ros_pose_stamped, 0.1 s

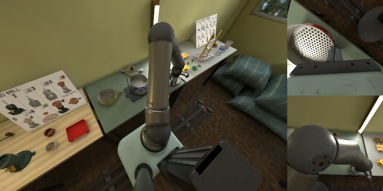R 302 -408 57, 0 0 -100, -66 75 0, 2. Camera -10 110 731, 45 -31 -84, -57 -82 0
pose: {position: {x: 0.3017, y: -0.4084, z: 0.0571}, orientation: {x: 0.355, y: -0.935, z: -0.002, w: 0.001}}
gripper: {position: 0.0022}

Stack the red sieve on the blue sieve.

pose: {position: {x: 0.3005, y: -0.3872, z: 0.1029}, orientation: {x: 0.396, y: -0.918, z: 0.001, w: -0.001}}
gripper: {position: 0.0000}
